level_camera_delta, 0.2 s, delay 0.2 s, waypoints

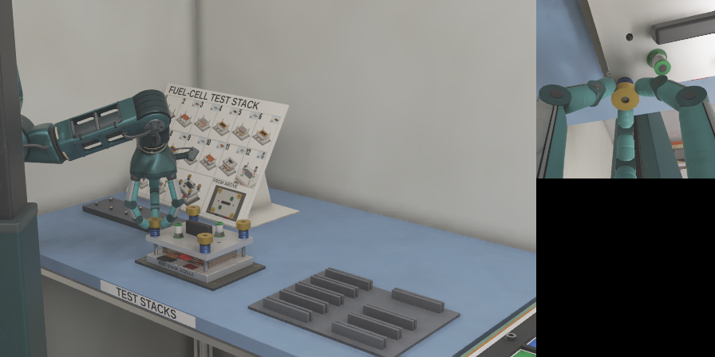R -222 551 1633, 0 100 0, 13 0 -99, 26, tips 0 -21 152, 17 10 152, -19 11 152. Base. Camera 641, 0 27 96, 100 0 0

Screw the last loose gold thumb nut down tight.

R499500500500597501483t500506498i492496496m508496497 B500500500
